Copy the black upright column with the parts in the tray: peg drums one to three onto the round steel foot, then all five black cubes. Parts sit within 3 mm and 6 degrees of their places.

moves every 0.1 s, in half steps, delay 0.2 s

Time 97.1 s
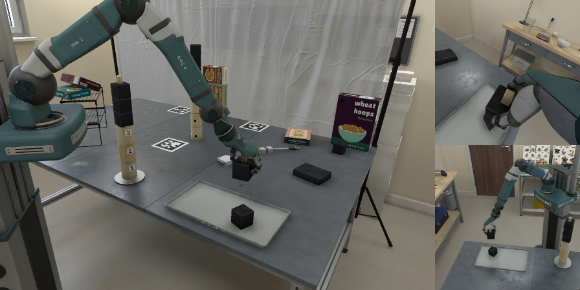C523 R521618492501592540591516461058t515509624i522581626m504582625e442496471

R427446571501484502500
R427444571500482500500
R424442569500482500500
R422444570501480502500
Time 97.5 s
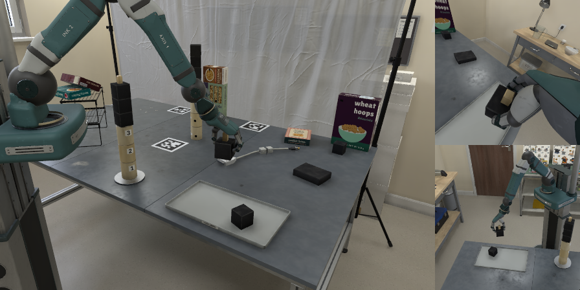C523 R506606506496592540594516472057t515509624i522581626m504582625e429483476

R425444571501480502500
R425446571501480502500
R424448569500478500500
R419448567500478500500
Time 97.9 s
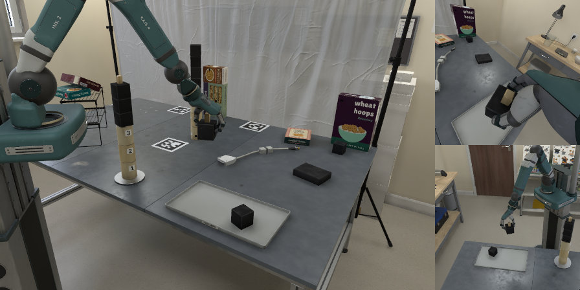C523 R490594519491592539598516485057t515509624i522581626m504582625e414474478

R416448566501478502500
R416450566501478502500
R417450568501476502500
R417446568500476500500
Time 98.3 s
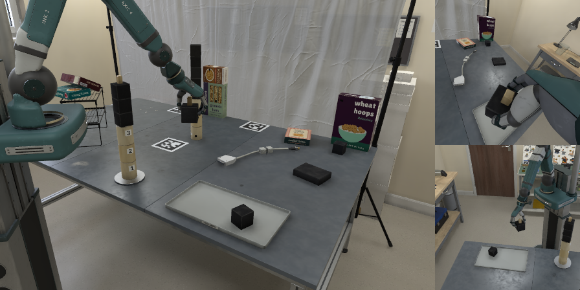C523 R473582532485592537599516501057t515509624i522581626m504582625e400468477

R416444564500476500500
R413444561500476500500
R412444559501476502500
R408444558501474502500
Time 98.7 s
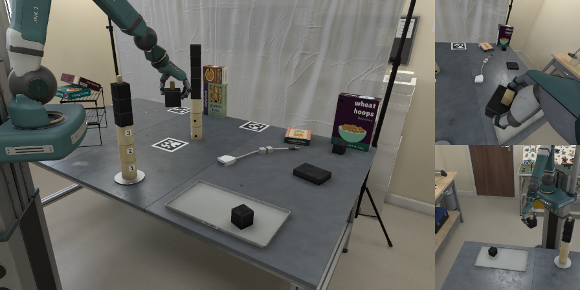C523 R456571545479592534597515518057t515509624i522581626m504582625e388464472

R405444557500474500500
R405444557503474501500
R406444559503474501500
R405446557501474502500
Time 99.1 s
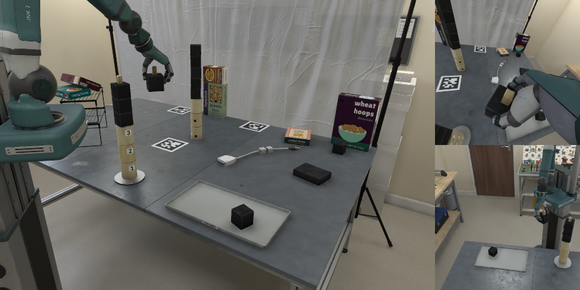C523 R437559555473592529592515536057t515509624i522581626m504582625e379463466

R404446555501474502500
R409452549501476502500
R416462545501478502500
R428478538500480500500
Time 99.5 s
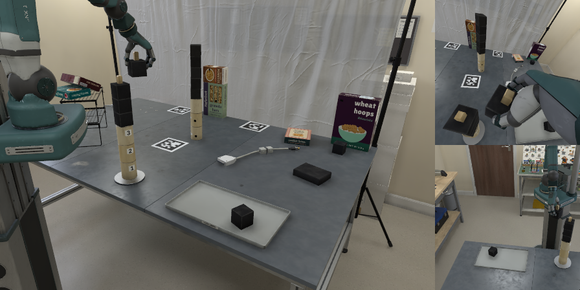C523 R418548566468592524584515552057t515509624i522581626m504582625e376463462

R439494533500484500500
R453508524501488502500
R466518518503492501500
R480526511
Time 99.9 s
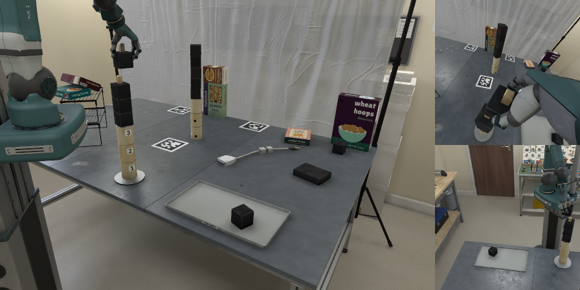C523 R404543574465592519575515564057t515509624i522581626m504582625e376463463

R489526506
R495516504
hold
hold
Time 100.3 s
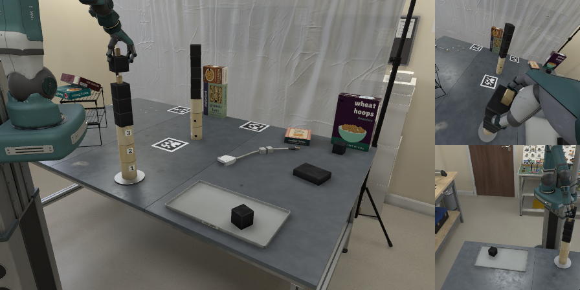C523 R400547576464592518573515567057t515509624i522581626m504582625e377463466

hold
R500502500
R501506497
R501508497498500501500
R501510497
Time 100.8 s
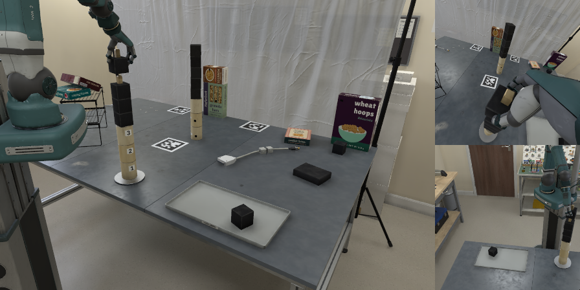C523 R399548576464591519573515567057t515509624i522581626m504582625e377463466

R502512499
R502512499
R499510498
R499508498
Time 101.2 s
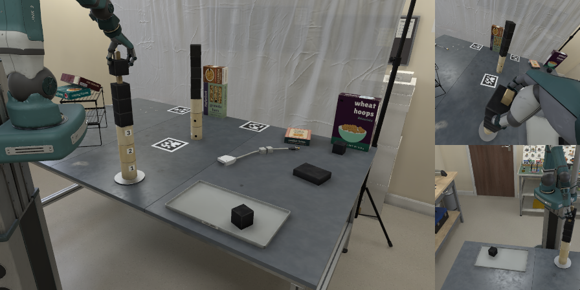C523 R399551576464592518573516566057t515509624i522581626m504582625e377463467

R500508500
R502510499
R502510499
R500510500
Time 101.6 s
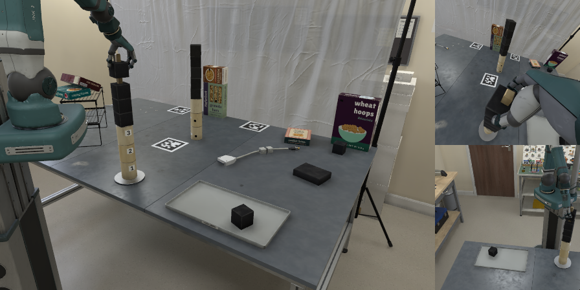C523 R399553576464592518573516566057t515509624i522581626m504582625e378463468

R500512500
R500512500
R500510500
R499510498
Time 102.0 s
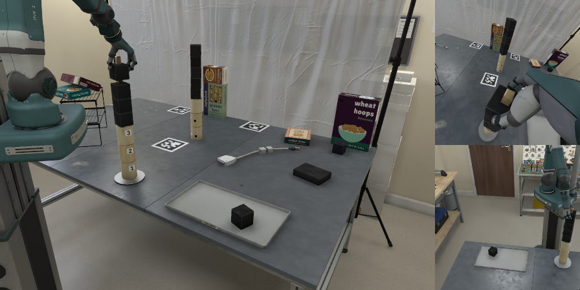C523 R399555576464592518573516566057t515509624i522581626m504582625e378463469

R499510498
R500510500t501505500i499497500
R501510502
R500508500
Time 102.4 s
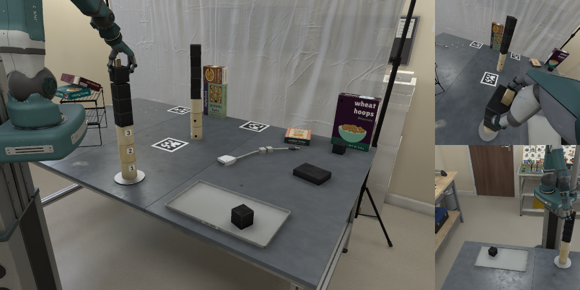C523 R399558576464592518573516566057t515509624i522581626m504582625e378463470

hold
hold
R502502499t500504500i500498500
R500504500t500501500i500499500m500499500
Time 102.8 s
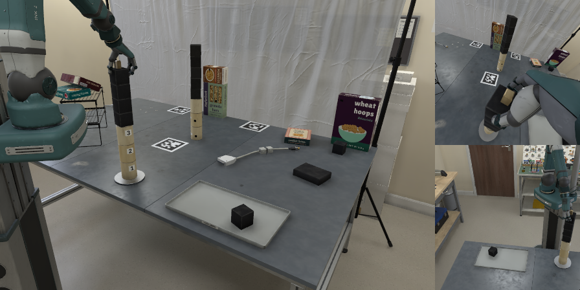C523 R399559576464592518573516566057t516509625i521581626m504582625e379463471

Rt500499500i500501500m500501500
Rt500497500i500503500m500503500
Rt500495500i500505500m500506500
Rt500491500i500511500m500510500
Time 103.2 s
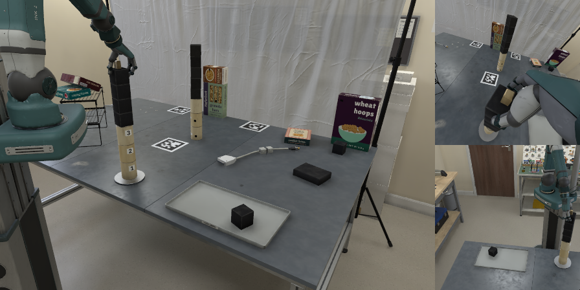C523 R399560576464592518573516566059t516508624i521582626m504583625e379463471

Rt500494500i500509500
hold
R502494499t499500500i500501500m500501500
R502474499
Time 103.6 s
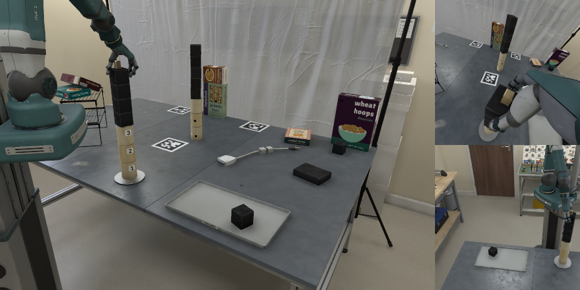C523 R399560576464592518573516566077t516501625i521592626m504592625e379463472

R508454497500502500500t500501500
R520436489500506500500
R535440480499508498500
R561472467499510496500
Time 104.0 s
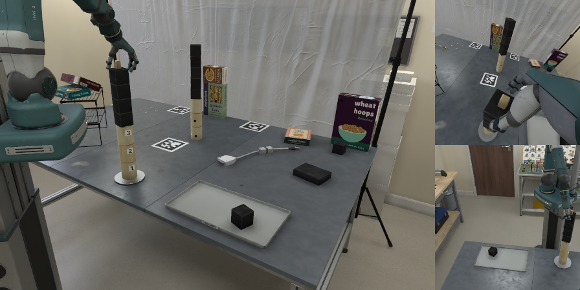C523 R401553576464592518574516565077t515501625i521592626m504593625e378463469

R581512458496512495500
R585544459496512493500
R584562462495508491500
R581568458495506491500
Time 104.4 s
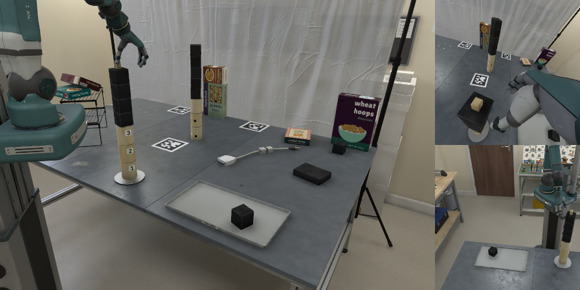C523 R414549568468593520579514559076t515501625i521592626m504593625e377463464

R578566457492506490500
R578562455492504490500
R580562455492502490500
R580566455492502490500
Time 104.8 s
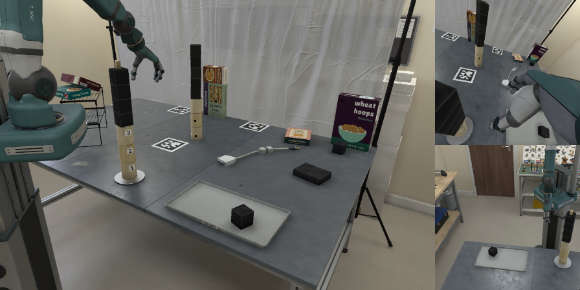C523 R430563560475595517583512555076t515501625i521592626m504593625e380463469

R580568455490500489500
R581566452490498489500
R582564450488498489500
R582564448489498491500
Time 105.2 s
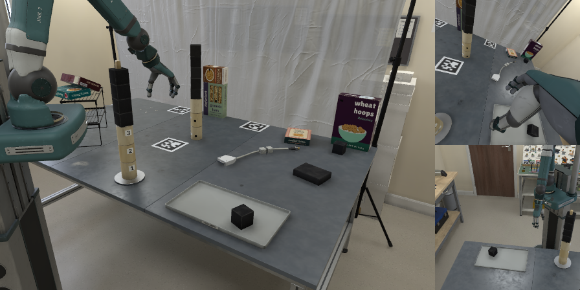C523 R447577551482598511584510554076t515501625i521592626m504593625e389465476

R580566448489498491500
R578566449489496491500
R577564447488496489500
R577562445489494491500
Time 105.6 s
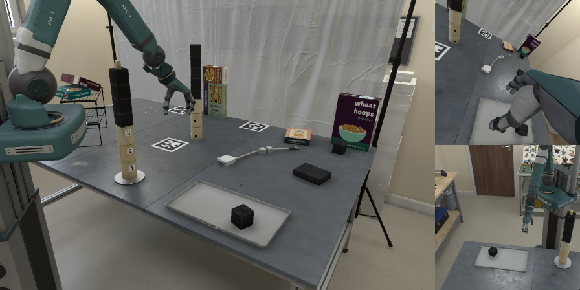C523 R463591541488599502584509554076t515501625i521592626m504593625e401470483

R575564446487494492500
R575568446487494492500
R574570444487494494500
R570570443487494494500
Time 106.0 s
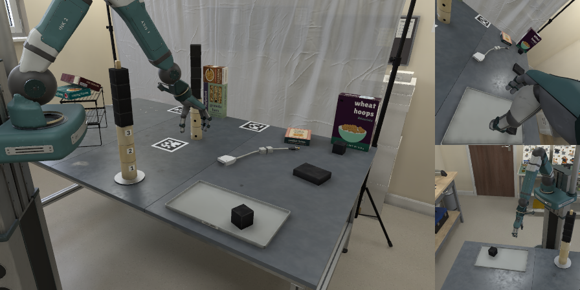C523 R479605530494600492582509556076t515501625i521592626m504593625e415477487

R568570444487494494500
R568568444488496496500
R570566445490496495500
R568566446490496495500
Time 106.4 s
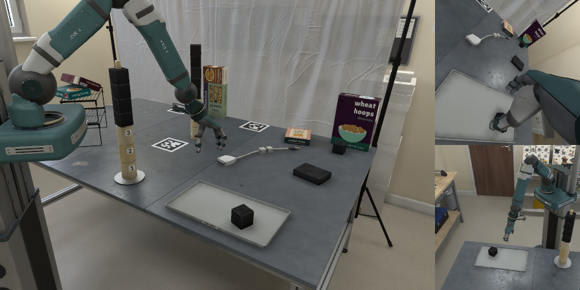C523 R493618520497599484580512558076t515501625i521592626m504593625e430488488

R566566446490496495500
R565568447491496497500
R561568448491496497500
R554562455492498496500
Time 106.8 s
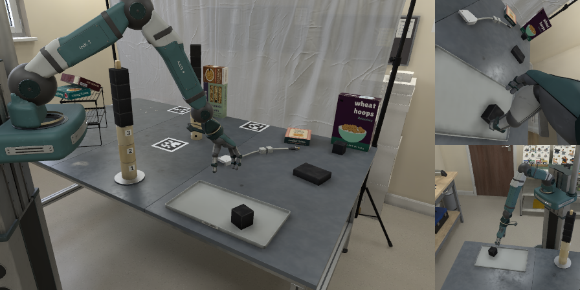C523 R508632508500597476579514560076t515501625i521592626m504593625e443501485

R546554461495500497500
R535544467
R529536473497500497500
R523530480
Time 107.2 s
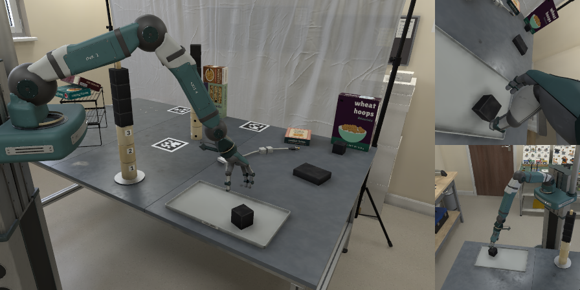C523 R520647498501596470578517560076t515501625i521592626m504593625e452516481

R516524484497500499500
R508512491
hold
hold
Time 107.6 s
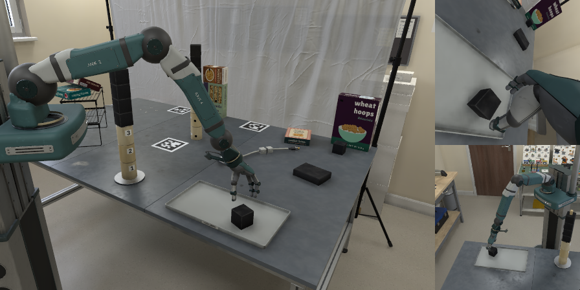C523 R525653493502595469578518559076t515501625i521592626m504593625e455523479

R498530501t500502500m500498500
R500562500t500504500i500497500m500495500
R500574500t500504500
R500568500t500504500i500497500m500495500
